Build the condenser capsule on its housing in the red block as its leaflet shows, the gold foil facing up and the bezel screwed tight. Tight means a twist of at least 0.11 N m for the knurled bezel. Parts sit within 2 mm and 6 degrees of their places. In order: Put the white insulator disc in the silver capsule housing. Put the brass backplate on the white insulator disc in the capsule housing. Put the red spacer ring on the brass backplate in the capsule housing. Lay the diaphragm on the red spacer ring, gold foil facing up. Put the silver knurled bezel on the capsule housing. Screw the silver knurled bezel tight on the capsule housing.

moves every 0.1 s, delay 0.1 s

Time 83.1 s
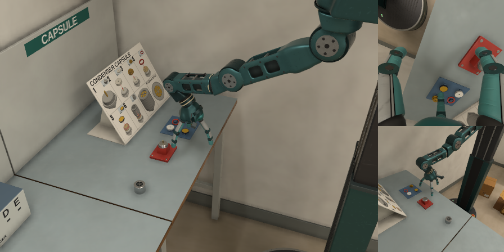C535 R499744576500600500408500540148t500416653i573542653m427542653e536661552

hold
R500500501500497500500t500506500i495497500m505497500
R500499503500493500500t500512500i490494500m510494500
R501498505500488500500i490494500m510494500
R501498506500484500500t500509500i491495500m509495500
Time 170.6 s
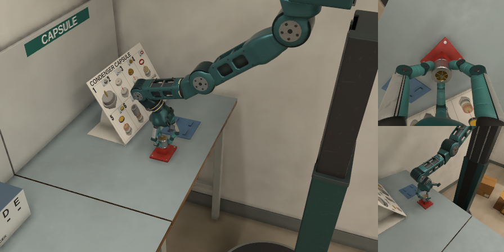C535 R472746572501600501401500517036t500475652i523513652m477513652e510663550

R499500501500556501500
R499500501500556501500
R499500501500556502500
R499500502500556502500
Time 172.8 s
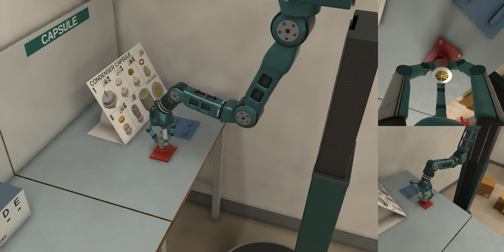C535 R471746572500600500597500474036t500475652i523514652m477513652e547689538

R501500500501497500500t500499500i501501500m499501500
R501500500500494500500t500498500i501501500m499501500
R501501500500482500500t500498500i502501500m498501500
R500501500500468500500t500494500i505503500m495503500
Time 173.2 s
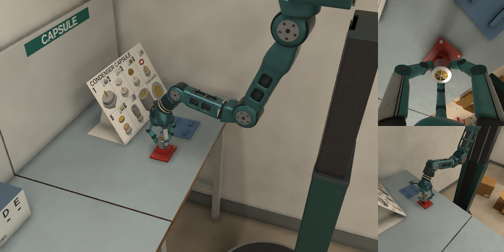C535 R472746572501600500598499481041t500472653i525514652m475514652e547689538

R500500501500457500500t500493499i504502500
R500499501499451501500
R499499501499448501500t500498500
R499499501500447500500
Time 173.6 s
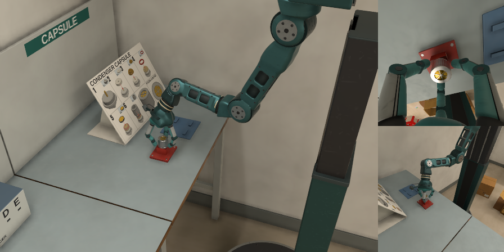C535 R472746572500600500590500543052t500465652i529517652m471517652e544687543

R499499501500447500500
R499499501499447500500
R500499500499448500500
R500499500500448500500
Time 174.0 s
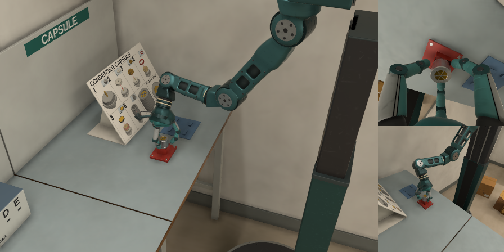C535 R472746572500600500535500594052t500466653i529517652m470517652e534680551

R500499500500447499500
R499499500500449499500
R499499499500458500500
R499499500500469500500
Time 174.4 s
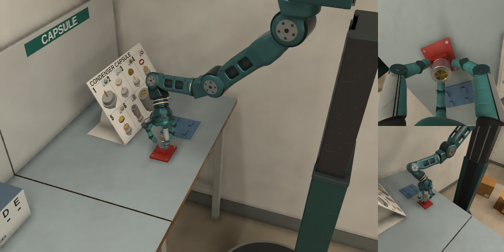C535 R472746572500600500462500592052t500466653i529517652m470517652e521670556

R500499500500482499500
hold
hold
hold
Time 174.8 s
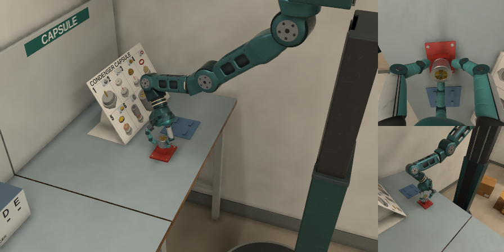C535 R472745572500600500442500582052t500466653i529517652m470517652e516665557

R499500500500501500500t500505500i496498500m504498500
hold
R500500500500502500500t500505500i496498500m504498500
Rt500505500i496498500m504498500
R500501500500502500500t500505500i496498500m504498500
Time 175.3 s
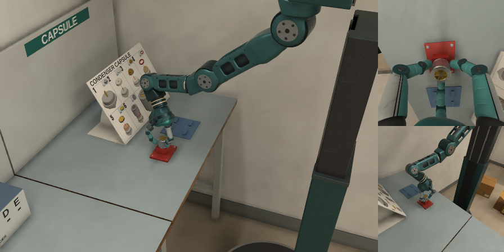C535 R472745572500600500444500583043t500470653i526515652m474515652e516665557

R500500500t500505500i496498500m504498500
R500500500500502500500t500501500i499499500m501500500
R500500500500503500500t500506497i493496497m507496497
R499501500500504500500t500511495i487492494m513492494
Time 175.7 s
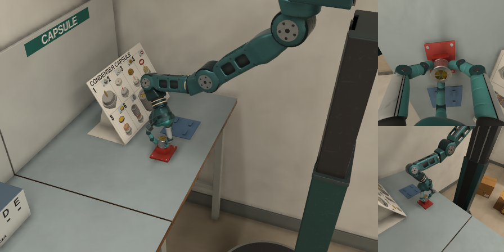C535 R472745572500600500446500584039t500473653i524514653m476514653e516665557

R500500500500508500500t500514494i483490492m517490492
R500500500500519501500
R500500500500531501500
R501500500500541500500i485491493
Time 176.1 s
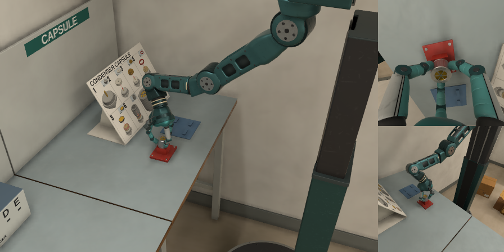C535 R471746572500600500459500591036t500474652i522513652m477513652e519668557

R501500500500548500500
R501500500500551500500
R501500500500552500500
R501500500500552501500
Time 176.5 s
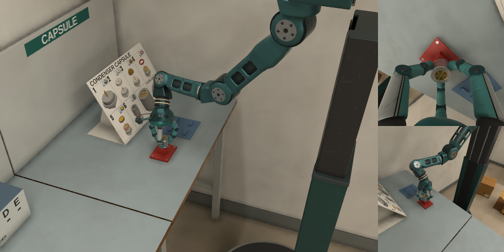C535 R471746572501600500523500597036t500474652i522513652m477513652e530677553

R501500500501552501500
R501501500501551500500
R501501499501551500500
R501500499501552500500
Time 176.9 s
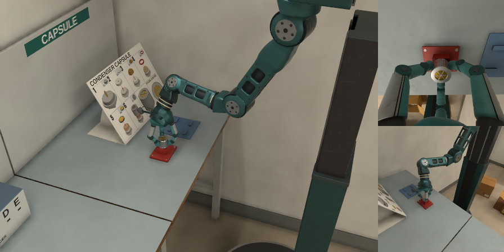C535 R471746572501600500583500555036t500474652i522513652m477513652e541685546

R501500499501550500500
R501500500500542501500
R501500500501531501500
R500500500501518500500i483490492m514492493
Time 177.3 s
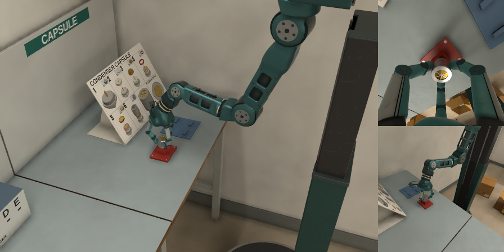C535 R471746572500600499599500490036t500474652i523513652m478513652e547688539

hold
hold
hold
hold
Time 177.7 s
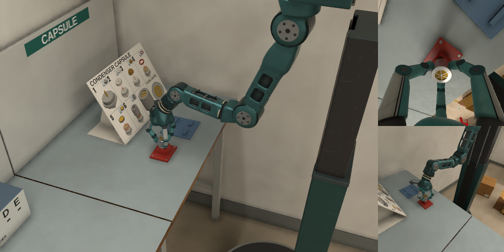C535 R471746572500600500597500475036t500475652i523513652m477513652e548689538

hold
R501499500t500506498i492495497m508495497
R501498500t500499500i499500500m500500501
R501495500i501500500m499500500
R501491500t500499500i501501500m499501500
R500484500t500499499i502501499m498501499
